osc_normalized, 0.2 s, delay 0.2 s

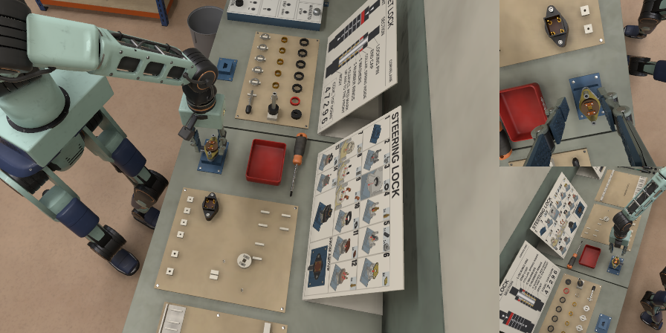R 403 168 917, 0 0 -100, -92 -38 0, 50. Base. Camera 762 -244 1768, -24 42 -87, 87 50 0

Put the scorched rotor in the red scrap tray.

[-0.021, 0.033, -0.025, 0.000, 0.000, 0.000, 0.28, 0.000, 0.000, 0.000]
